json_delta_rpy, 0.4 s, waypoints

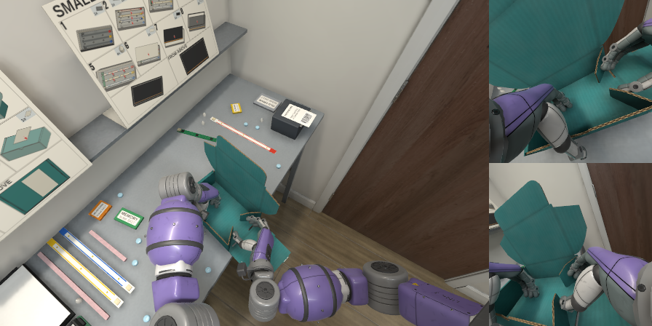R 541 85 890, 79 31 -52, 36 -93 0, 44, tips 15 20 124, 21 78 125, 4 81 125, -12 86 121. L 636 171 881, -14 25 -96, -51 81 29, 79, tips 15 1 124, 23 -93 126, 4 -94 126, -12 -95 121. Base. Camera 305 187 1620, 51 -23 -83, -40 -92 0

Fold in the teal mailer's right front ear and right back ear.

{"right": {"position": {"x": -63.2, "y": -23.4, "z": 11.2}, "rotation": {"roll": -1.0, "pitch": -0.2, "yaw": 0.7}, "grip": 0.32, "thumb": {"thumb_x": 0.5, "thumb_y": 6.6, "thumb_z": -0.8}, "index": {"index_x": 0.0, "index_y": -5.1, "index_z": 0.1}, "middle": {"middle_x": 0.0, "middle_y": -4.4, "middle_z": -0.4}, "ring": {"ring_x": 0.0, "ring_y": -2.9, "ring_z": 0.0}}, "left": {"position": {"x": -5.6, "y": 3.0, "z": -12.4}, "rotation": {"roll": 1.8, "pitch": 1.8, "yaw": -0.5}, "thumb": {"thumb_x": 0.1, "thumb_y": 0.0, "thumb_z": 0.0}, "index": {"index_x": -0.2, "index_y": -0.8, "index_z": -0.3}, "middle": {"middle_x": 0.1, "middle_y": -0.4, "middle_z": -0.4}, "ring": {"ring_x": 0.0, "ring_y": -0.2, "ring_z": 0.0}}}
